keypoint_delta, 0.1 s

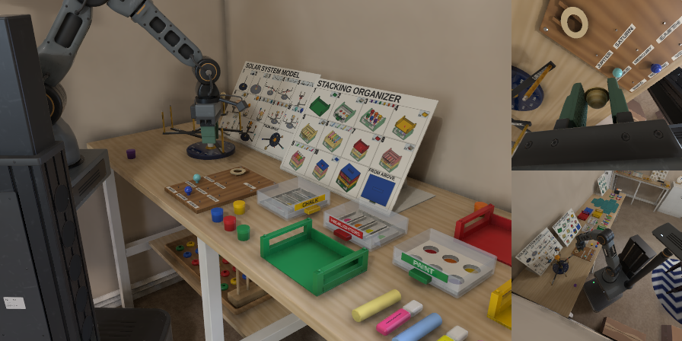R -138 389 1250, 0 100 0, -10 0 -100, 31. Base. Camera 1285, -1 37 93, 100 2 0

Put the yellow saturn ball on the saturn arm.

R473472530498500497498500506 B500500500
